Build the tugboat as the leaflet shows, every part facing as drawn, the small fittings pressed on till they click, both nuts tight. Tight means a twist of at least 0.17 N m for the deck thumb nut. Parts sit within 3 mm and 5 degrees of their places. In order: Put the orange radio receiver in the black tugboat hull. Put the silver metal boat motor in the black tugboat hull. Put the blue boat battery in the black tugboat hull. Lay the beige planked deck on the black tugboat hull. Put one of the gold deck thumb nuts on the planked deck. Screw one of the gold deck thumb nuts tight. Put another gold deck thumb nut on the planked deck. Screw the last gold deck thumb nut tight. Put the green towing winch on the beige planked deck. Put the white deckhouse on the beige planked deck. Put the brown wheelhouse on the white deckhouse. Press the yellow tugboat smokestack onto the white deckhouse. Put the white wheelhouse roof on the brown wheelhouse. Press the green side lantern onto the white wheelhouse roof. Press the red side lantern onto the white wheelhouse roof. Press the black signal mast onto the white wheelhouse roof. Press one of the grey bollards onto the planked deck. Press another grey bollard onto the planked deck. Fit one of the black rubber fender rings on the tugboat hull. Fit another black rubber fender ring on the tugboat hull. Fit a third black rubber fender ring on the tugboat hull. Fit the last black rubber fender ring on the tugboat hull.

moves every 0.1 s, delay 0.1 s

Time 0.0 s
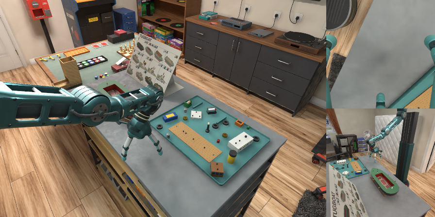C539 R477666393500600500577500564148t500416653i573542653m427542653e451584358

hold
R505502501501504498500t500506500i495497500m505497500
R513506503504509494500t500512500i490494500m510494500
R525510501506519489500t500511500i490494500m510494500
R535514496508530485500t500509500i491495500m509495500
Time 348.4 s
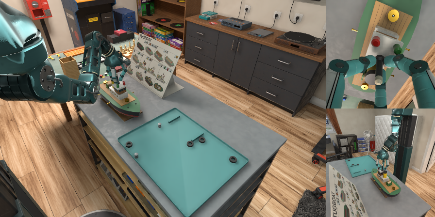C539 R440641490500600501413501450018t500482652i514508652m485509652e422616422

R501483500
R500471500
R500461500500501500500t500499500i501501500m499501500
R504454497500504500500
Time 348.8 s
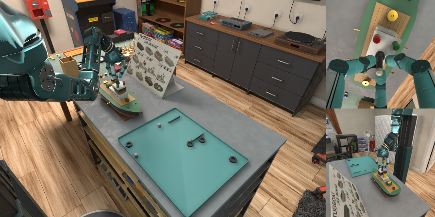C539 R440635490500600501413501450019t500482652i515509652m485509652e422613425

R511456492500508500500
R525481480499511501500
R538511469499511501500
R545528464499511500500
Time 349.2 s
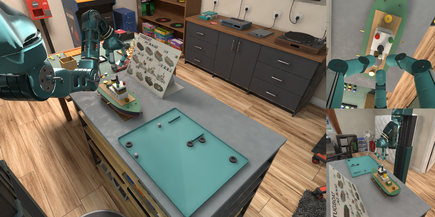C539 R445619486500600502409501459021t500482652i516509652m484509652e425606429

R546530463499510500500
R545530463499510500500
R544530464499510500500
R544530464500510500500
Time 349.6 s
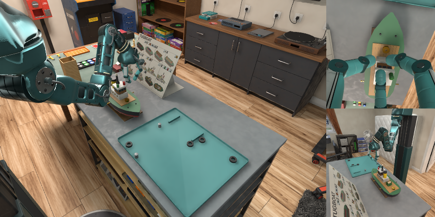C539 R463631470500600501404500473021t500482652i516509652m484509652e435619418

R545530464500510500500
R545530464499510500500
R544531465499511499500
R539536468500511499500
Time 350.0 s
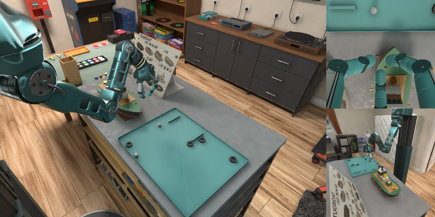C539 R482644455499600501401499488021t500482652i516509652m484509652e442627406

R533542473500511500500
R521548483500510500500
R509550492499509499500
R501540499500506499500
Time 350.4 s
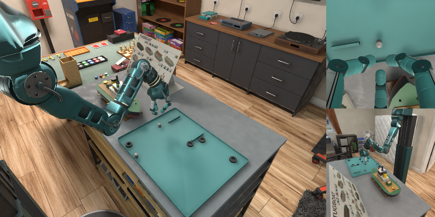C539 R495661444499600500400499503021t500481652i516509652m484509652e445633395

R499525501500503499500
R499511501
R500504500500501500500
hold
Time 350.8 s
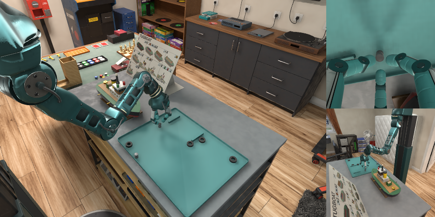C539 R496673444500600500400500509021t500481652i516509652m484509652e443635393

hold
hold
hold
R500506500
R500513500
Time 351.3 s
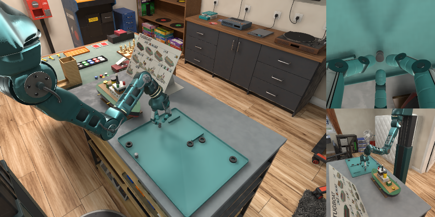C539 R496673444500600500400500510021t500481652i516509652m484509652e443635393

R500517500
R501515500500500499500
R501510500
hold
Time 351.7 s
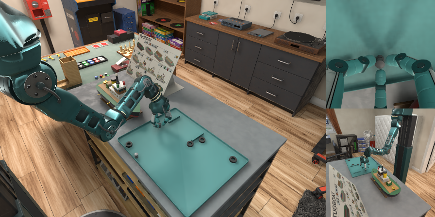C539 R496679444500600500400500510021t500481652i516509652m484509652e443636392

hold
Rt500502500i499499500m502499500
Rt500504500i497498500m504498500
hold
Rt500504500i497498500m504498500
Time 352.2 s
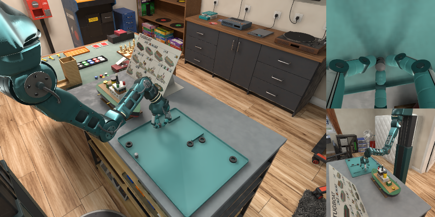C539 R496680444500600500400500510018t500483652i516509652m485509652e442636392

Rt500504500i496498500m504498500
Rt500499500i499500500m501499499
Rt500504497i493496496m507496495
Rt500509495i487493492m513492492
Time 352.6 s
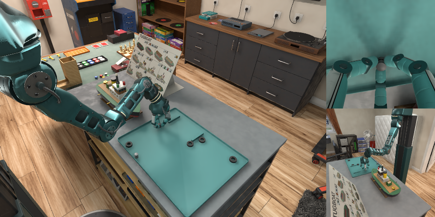C539 R496680444500600500400500510013t500486653i514508653m487508653e442636392

Rt500512494i485491491m516491491
Rm514492492
hold
hold
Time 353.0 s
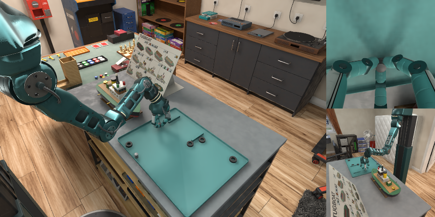C539 R496680444500600500400500510008t500488651i511507651m490506651e442636392

R500493500
R499484500500499500500
R497470502500496500500
R491461504500494500500
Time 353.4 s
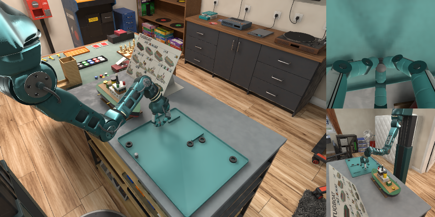C539 R496677444500600500400500509008t500488651i511507651m489506651e443636392

R475463511500492500500
R458472517500490500500
R449478521499490500500
R447480522499490501500
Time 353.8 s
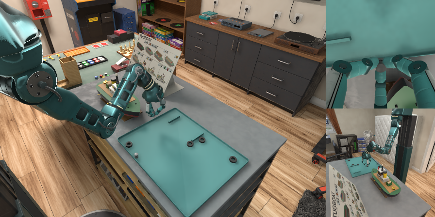C539 R486663448501600501400501498008t500488651i511506651m489506651e440635395

R446480522500490501500
R448482521500490501500
R456491519500491500500
R466503515500491500500
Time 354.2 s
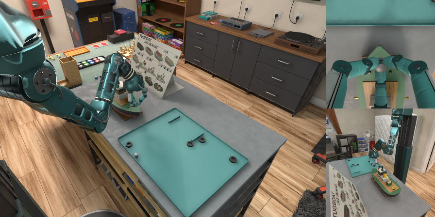C539 R464655457501600500401501484008t500488651i511506651m489506651e431633401

R480512508500494501500
R493514502500496501500
R500510500
hold
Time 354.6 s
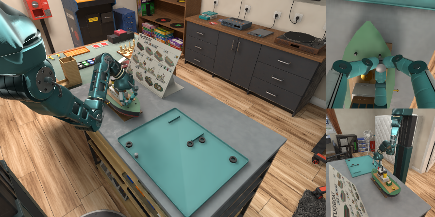C539 R455658461501600500403501474008t500488651i511506651m489506651e427634401

hold
hold
R501503500
R501507501500501500500
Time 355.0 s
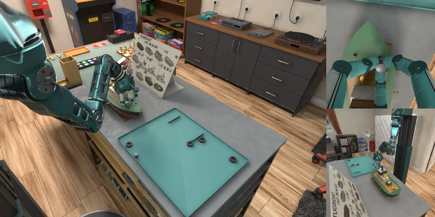C539 R455659461501600500403501474008t500488651i511506651m489506651e427634400

R501508501
R501508500
R500508500
R500507500i488492492m512492493
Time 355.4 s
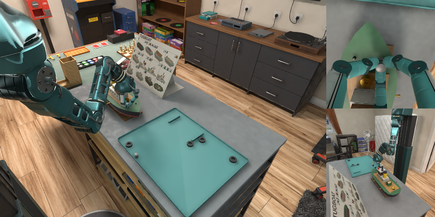C539 R455662462501600500403501475008t500488651i511506651m490506651e427635400

hold
hold
Ri488492493m512492493
hold
Rt500507497i491494495m509494495
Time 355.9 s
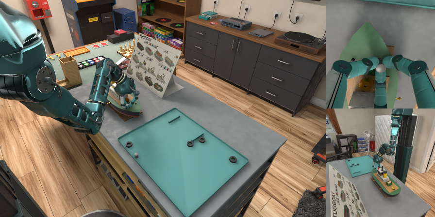C539 R455663462501600500403501475008t500488651i511506651m489506651e427635399

Rt500502499i497498499m503498499
Rt500499500i501500500m499500500
Rt500499500
Rt500498500i501501500m499501500
Rt500498500i502501500m498501500
Rt500494500i506503500m494503500
Rt500493501i507504501m492504501
Rt500494501i505503501m494503501
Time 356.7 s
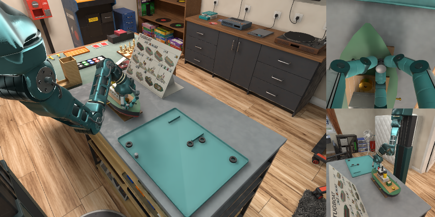C539 R455664462501600500403501475018t500483651i515509651m485509651e427635399

Rt500496501i503502501
Rt500496501i503502501m497502501
Rm498501500
Rt500498500
hold
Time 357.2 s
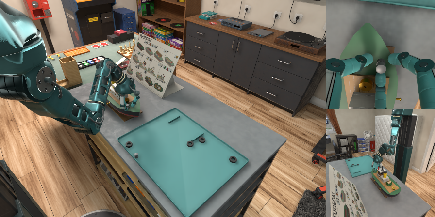C539 R455664462501600500403501475032t500475652i521512653m479512652e427635399

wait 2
R500499500
R500496500e500497500
R500490500e500490500
R500483500e500483500
R500477499e500479501
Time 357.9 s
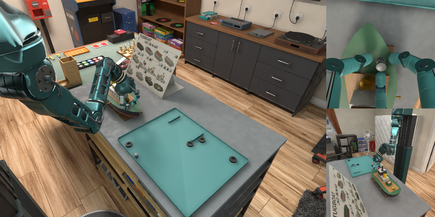C539 R455662462501600500403501475032t500475652i521512653m479512652e427633399

R500473499e500478502
R500475500e500478501
R500478500e500478500
R500479500e500478500
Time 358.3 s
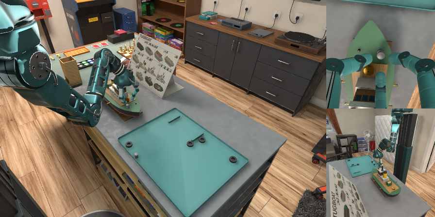C539 R455650462501600500403501475032t500475652i521512653m479512652e427622400

R500479500e500479500
R500479500e500479500
R500479500e500479500
R500479500e500479499
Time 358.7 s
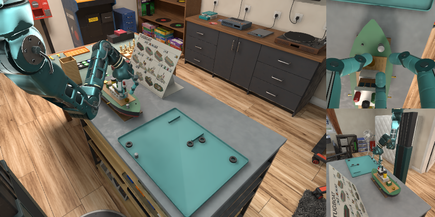C539 R455641462501600500403501475032t500475652i521512653m479512652e427613400

R500479500e500479500
R500480500e500479499
R500484500e500480498
R500491500e499486497
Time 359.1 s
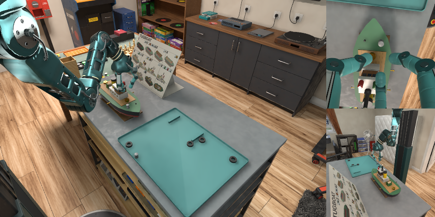C539 R455633462501600500403501475032t500475652i521512653m479512652e427607400

hold
hold
R500499500
hold
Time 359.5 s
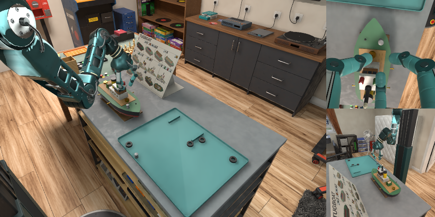C539 R455631462501600500403501475032t500475652i521512653m479512652e427603399

hold
R502501496500504500500t500505500i496498500m504498500
R505504490501510500500
R508513475501518501500t500501500i499499500m501500500
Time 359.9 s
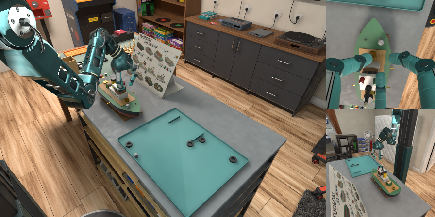C539 R455631461501600500403501477031t500476652i521512653m479512652e427603399

R510522462501525502500t500504499i494496498m506497498
R512528451501531502500t500501500i499499500m501499500
R513530447502534501500t500505499i494497498m505497498
R514531446503535500500t500508497i490494495m510494496
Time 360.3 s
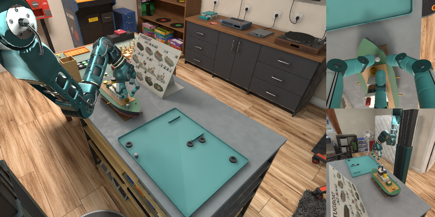C539 R459639447499600502401499510021t500481652i516509652m484509651e427608389

R513532446503534500500t500499501i501501501m499501501
R513532446504533500500
R513532446504533499500t500495502i507504503
R513531446504534500500
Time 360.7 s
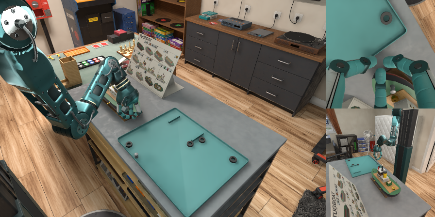C539 R464653425501600508417496556016t500482652i514508652m486508651e425613371

R512531447503534500500
R512530451502534501500
R510529459500531501500
R506525476498523501500
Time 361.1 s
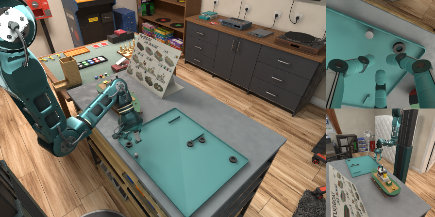C539 R470666403506599512454492588022t500481652i517510652m483510652e420615358

R502519491498514501500
R501510499
R500504501
R500500501499500500500
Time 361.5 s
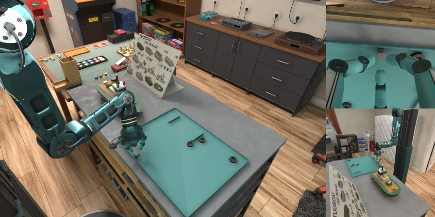C539 R471674396506599509476493597022t500481652i517510652m483510652e420615358

hold
hold
R500506500499501501500
R500511501498502502500
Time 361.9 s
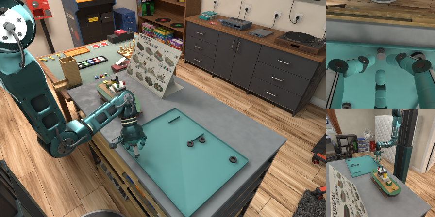C539 R471674396506599508476494597022t500481652i517510652m483510652e421615358

R500514501497503503500
R500513501496503504500
R500508500
hold
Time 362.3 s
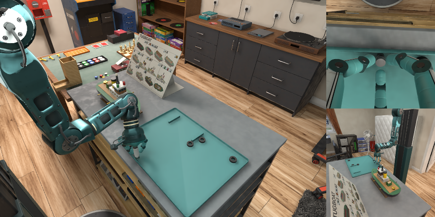C539 R471679396503600504480497598022t500481652i517510652m483510652e423614361

hold
Rt500503500i498499500m502499500
Rt500505500i496498500m504497500
Rt500505500
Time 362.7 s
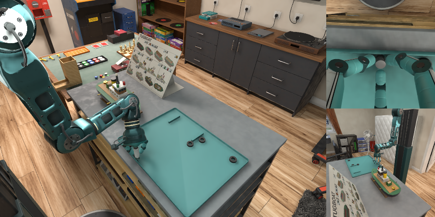C539 R471680396502600503480497598020t500482652i516509652m484509653e424614362

Rt500505500i496498500m505497500
Rt500499500i501500500m505497500
R500500500m505497500
Rt500503499i497498499m502499499
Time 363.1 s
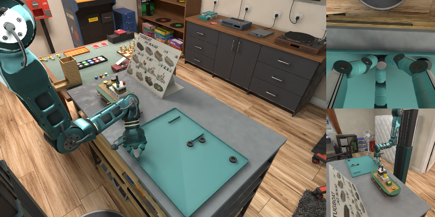C539 R471680396502600503480497598014t500485653i515509653m488507653e424614362

Rt500508497i492495496m506497496
Rt500511496i488493494m509495494
Rm510494494
Ri489494494
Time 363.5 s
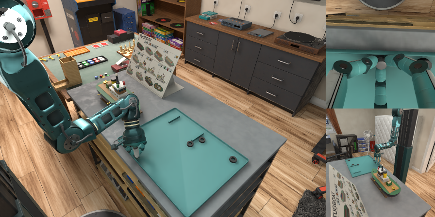C539 R471680396502600503480497598011t500486652i514508652m490506652e424614362

Ri489494495
hold
R500499500t500508496i488494494m510495494
R499492499502498498500i488494494
